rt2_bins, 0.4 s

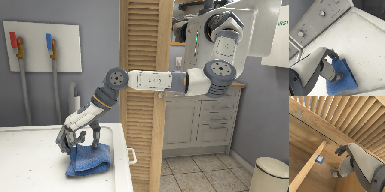R 399 -345 1170, 99 -3 -12, 3 100 -1, 59, tips 15 10 124, 24 84 126, 6 83 125, -10 40 66, -22 39 59. L 551 316 976, 0 0 -100, -99 -12 0, 51, tips 15 -14 124, 24 -80 126, 6 -80 125, -10 -41 66, -21 -39 59. Camera 471 789 1256, -19 -95 -26, -98 19 4

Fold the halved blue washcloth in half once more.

0 128 128 128 128 128 128 98 128 128 128 128 128 128 128 128 128 128 128 128 128 128 128 134 128 131 130 108 128 120 128 128 128 128 128 128 128 128 128 128 128 128 128 128 128
